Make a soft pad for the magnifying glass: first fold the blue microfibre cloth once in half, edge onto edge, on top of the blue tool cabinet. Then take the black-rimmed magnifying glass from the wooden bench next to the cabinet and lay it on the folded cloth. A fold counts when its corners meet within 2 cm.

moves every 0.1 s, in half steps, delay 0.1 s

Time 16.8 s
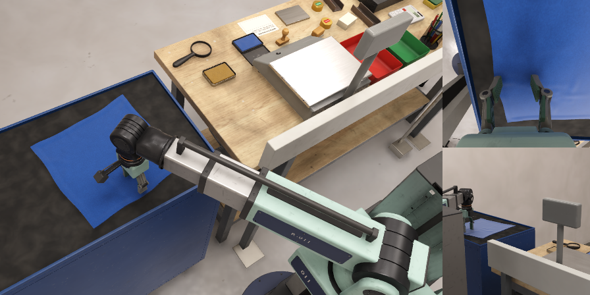C556 R472751388499600499432500573055e494694377

hold
R499506498
R500504500
R500504500
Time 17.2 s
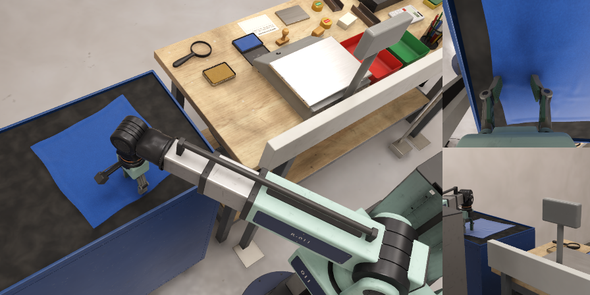C556 R472752388499600499432500573055e494695377

R500504500
R500506500
hold
R501504502
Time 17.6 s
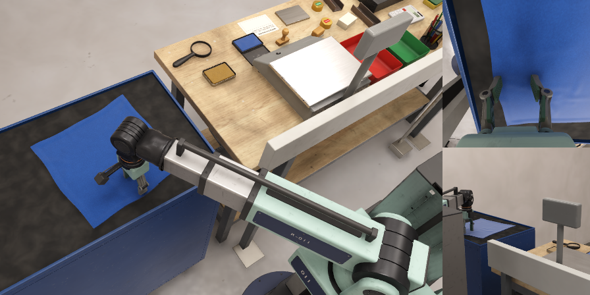C556 R472753388499600499432500573055e494696377

R501506502
R501508502
R500500500
hold
hold
